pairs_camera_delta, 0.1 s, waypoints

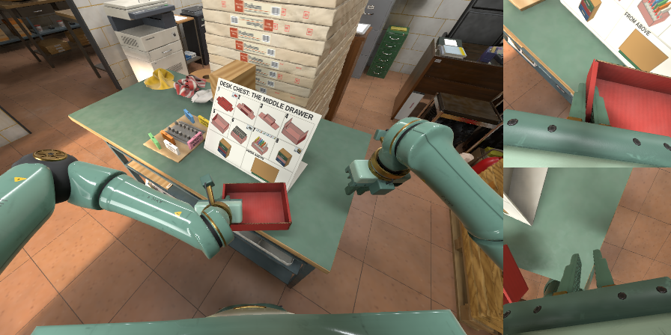R 279 61 500, -2 50 87, 100 0 2, 20. L -80 96 551, -1 -11 99, 100 -2 1, 6. Base. Head -2 50. Camera 589, 0 -64 -77

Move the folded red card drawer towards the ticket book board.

R: position x=+0 y=+0 z=+0 rotation rx=+0.0 ry=+0.0 rz=+0.0 | L: position x=+0 y=+0 z=+0 grip=-1 | base forward=+56 left=+115 turn_left=-8.9 | head pan=+0.3 tilt=-0.3
